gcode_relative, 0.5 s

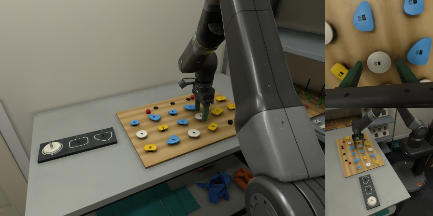R 599 -170 40, 0 0 -100, 99 -13 0, 67. Base. Camera -32 250 519, 80 -31 -52, -37 -93 -2

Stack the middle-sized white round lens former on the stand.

G91 G1 X-0.1 Y0.7 Z-4.1 A0.0 B0.0 C0.0 S45.0
